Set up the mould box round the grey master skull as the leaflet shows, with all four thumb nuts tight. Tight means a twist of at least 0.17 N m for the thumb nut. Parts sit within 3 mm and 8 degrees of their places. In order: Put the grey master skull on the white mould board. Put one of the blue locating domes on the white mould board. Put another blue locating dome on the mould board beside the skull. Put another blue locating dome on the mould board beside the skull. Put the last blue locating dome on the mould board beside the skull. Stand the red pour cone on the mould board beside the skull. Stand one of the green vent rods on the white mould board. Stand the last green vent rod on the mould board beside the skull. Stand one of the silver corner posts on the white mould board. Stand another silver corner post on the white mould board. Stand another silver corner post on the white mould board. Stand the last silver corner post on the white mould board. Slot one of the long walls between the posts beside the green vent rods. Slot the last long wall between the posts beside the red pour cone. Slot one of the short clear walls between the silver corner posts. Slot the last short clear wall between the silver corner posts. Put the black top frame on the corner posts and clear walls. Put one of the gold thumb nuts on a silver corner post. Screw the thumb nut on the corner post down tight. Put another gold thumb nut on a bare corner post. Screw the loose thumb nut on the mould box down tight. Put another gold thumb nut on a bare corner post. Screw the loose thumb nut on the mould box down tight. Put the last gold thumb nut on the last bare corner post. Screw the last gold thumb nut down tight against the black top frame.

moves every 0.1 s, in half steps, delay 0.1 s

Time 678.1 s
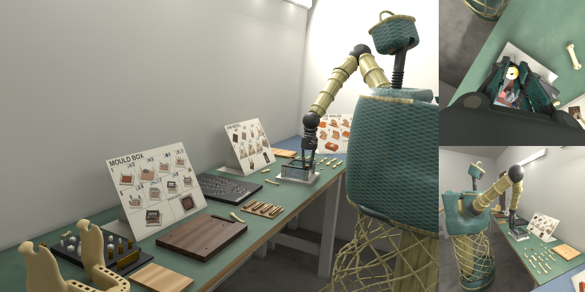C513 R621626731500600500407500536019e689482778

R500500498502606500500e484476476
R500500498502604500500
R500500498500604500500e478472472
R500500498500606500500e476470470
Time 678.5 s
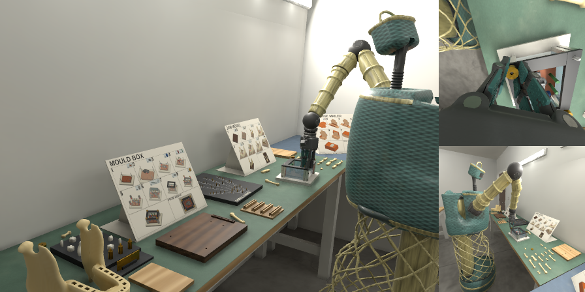C513 R621626731500600500451500587019e686478774

R500500498502606500500e474470466
R500500498502606500500
R500500498500604500500e468464456
R500500498500604500500e464464452
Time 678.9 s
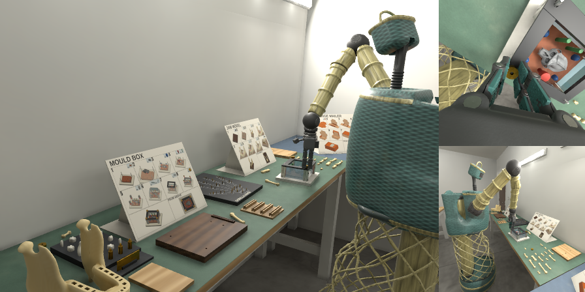C513 R621626731500600500539500592019e679469765

R500500498502604500500e460464446
R500500496502606500500
R500502496500606500500e452462430
R500502496500604500500e450466428
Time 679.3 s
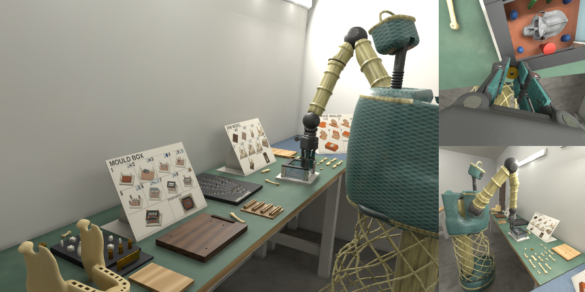C513 R621626731500600500589500546019e673463756

R500502496502604500500
R500502496500606498500e446472422
R500502496500606498500e452480432
R500502496500606498500e454484436
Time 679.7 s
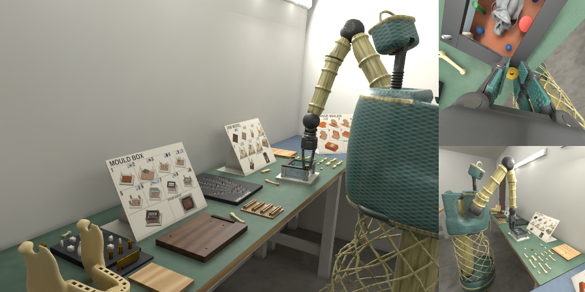C513 R621626731500600500595500468019e662456740

R500502496502604498500e458488442
R500502496502604498500
R500502496500604500500
R500502496500606500500
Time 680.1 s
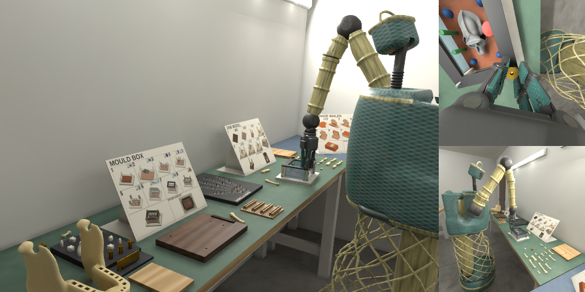C513 R621626731500600500544500410019e654453727

R500502496500582500500
R500502496500540500500
hold
hold
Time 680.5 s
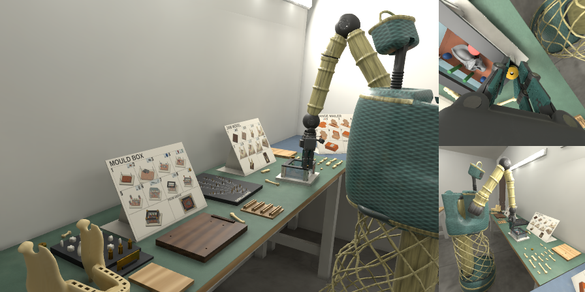C513 R621626731500600500497500400019e650453721

R500500500500500500500
hold
hold
hold
R500500496500498500515
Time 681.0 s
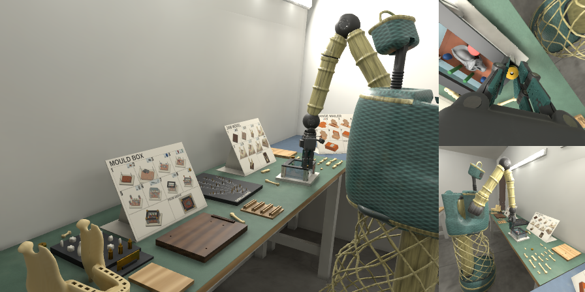C513 R621626731500600500497500400019e650453721

R500502496500488500511
R500502496500454500500e498502502
R500500498500420500500
R500500498500404500500
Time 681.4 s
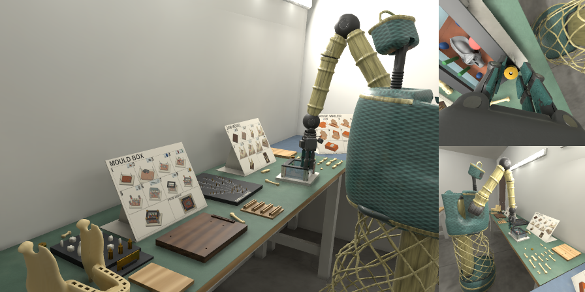C513 R621627730500600500520500402031e649453721

R500500500500398500500e526506542
R500498500500394500500
R500498500500394500500
R500500500500396500500e536514558
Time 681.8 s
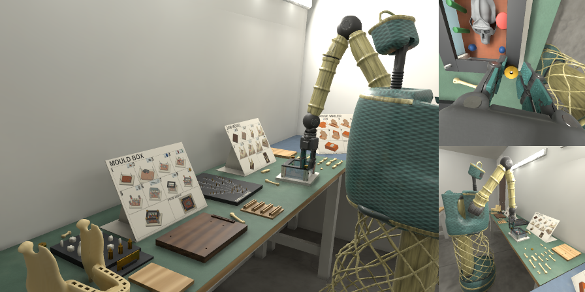C513 R621626730500600500584500445030e655454728

R500500500500396498500
R500500502500396498500
R500500500500396500500e550528578
R500500500500396500500
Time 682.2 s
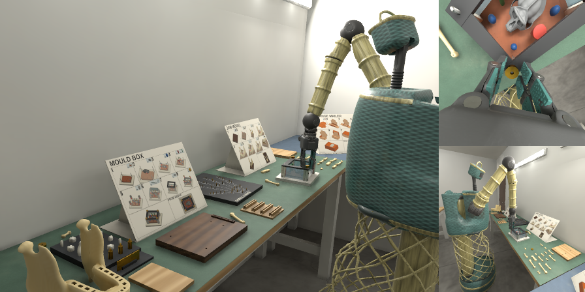C513 R621627730500600500595500532030e666459746

R500500500498396500500
R498500498498396500500e548540570
R498498500500396500500e544540562
R500500500500396500500
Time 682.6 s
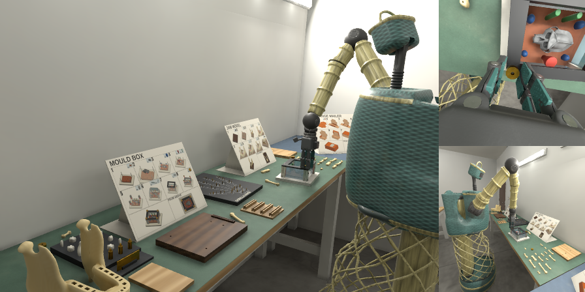C513 R621627730500600500543500590030e677467762

R500500500500396500500e532536548
R500500498500396500500e530536544
R500500498500396500500
R500500500500396500500e524530534
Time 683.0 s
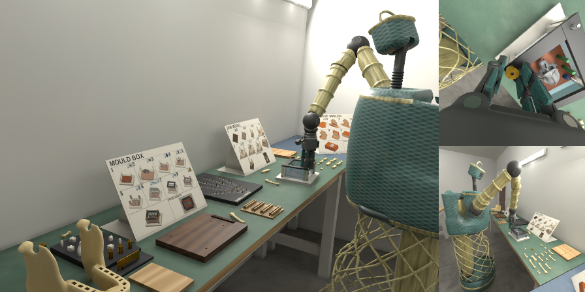C513 R621627730500600500466500594030e683475771

R500500500500394500500e524532534
R500500500500396500500e520530528
R500500500500396500500
R500498498500396500500e516526522
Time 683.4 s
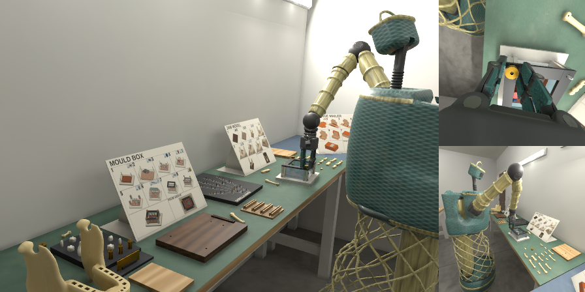C513 R621627731500600500414500550030e687480776

R500498498500398500500
R500500500500400500500e512522516
R498500500500400500500e512524518
R498500498500400498500e512524520
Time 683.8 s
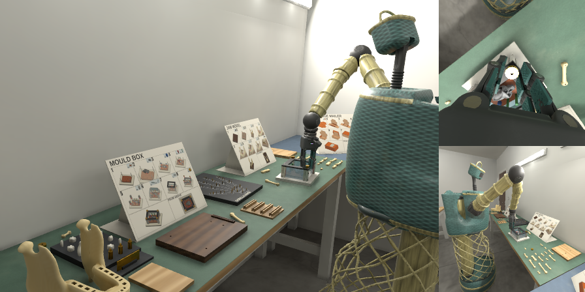C513 R621627730500600500406500466030e691486781

R500500498500400500500
R500500500500400500500e510516512
R500500500500402500500
R500500500500402500500e510518512
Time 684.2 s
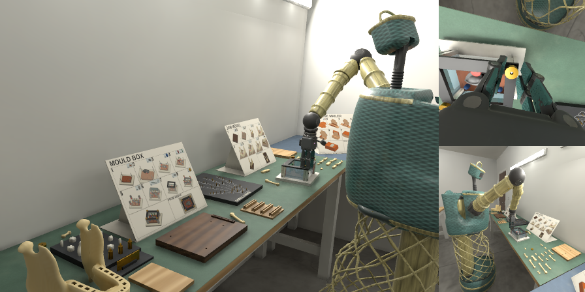C513 R621627730500600500447500415030e693489784

R500500498500400500500
R500500498500400500500e508518512
R500500500500398498500e516532522
R500500500500416498500e514532520
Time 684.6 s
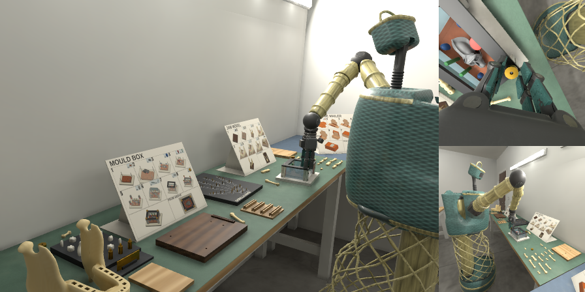C513 R621627730500600500520500402030e695492786

R500500500500454500500
hold
hold
hold
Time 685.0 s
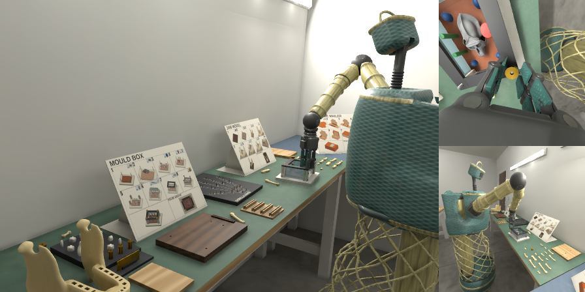C513 R621627730500600500548500412030e697496789

R500500500500502500469
R500500500500510500500
R500500500500544500500e500498498
R498500498500580500500
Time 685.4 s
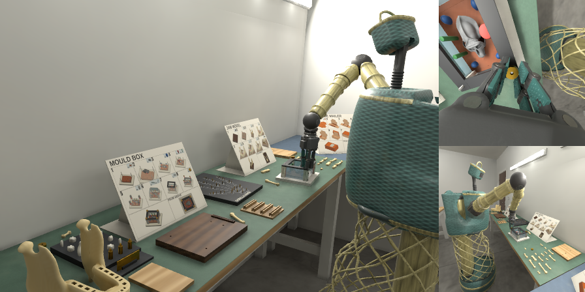C513 R621627730500600500535500406020e697496788

R498500498500598500500e494488494
R498500498500602500500
R500500498500604500500e494486492
R500500498500604502500e496488492
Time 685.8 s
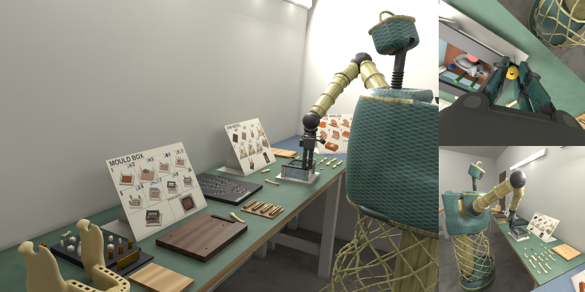C513 R621627730500600500460500408020e695493786

R500500498500604502500e492486490
R498500498500604500500e490484490
R498500498500604500500e492486490
R498498498500602500500
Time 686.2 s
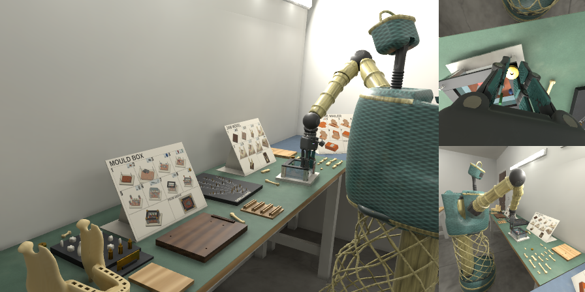C513 R621627730500600500407500464020e693490784

R500500498500602500500e488482486
R500500498502602500500e490484488
R500500498502604500500
R500500498500604500500e486478482
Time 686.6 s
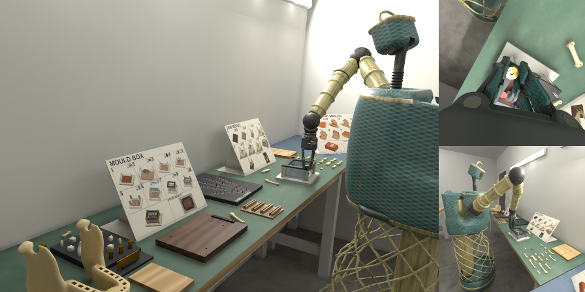C513 R621627730500600500405500530020e692487782

R500500498500604500500e488480484
R500500498500604500500
R500500498500602500500e484476480
R500500498500604500500e484478480
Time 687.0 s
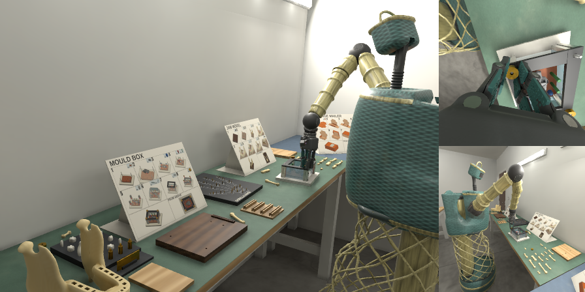C513 R621627731500600500463500593020e688481777

R500500498502604500500e482476476
R500500498502602500500
R500500498500604500500e478470470
R500500498500604500500e476470468
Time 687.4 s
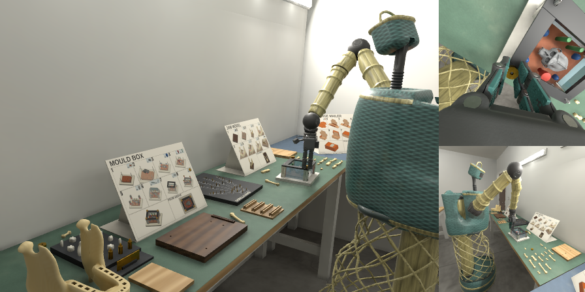C513 R621627731500600500540500592020e684475771

R500500498500604500500e474470464
R500500498500606500500e470466458
R500500498502608500500e464464452
R500500498502608500500
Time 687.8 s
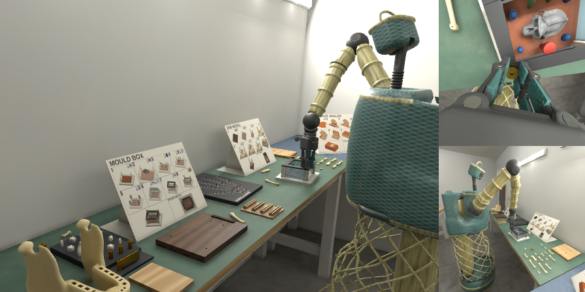C513 R621627731500600500594500535020e677468762

R500500496500608500500e456460436
R500500496500608500500e452462430
R500500496500608500500
R500500496500610498500e446468422
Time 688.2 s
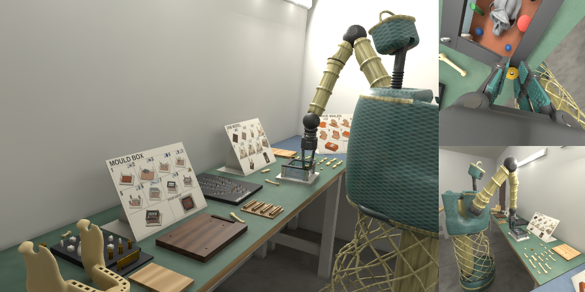C513 R621627731500600500594500465020e670462752

R500500496502604498500e450474428
R500500496502566500500
R500500496500524500500
hold
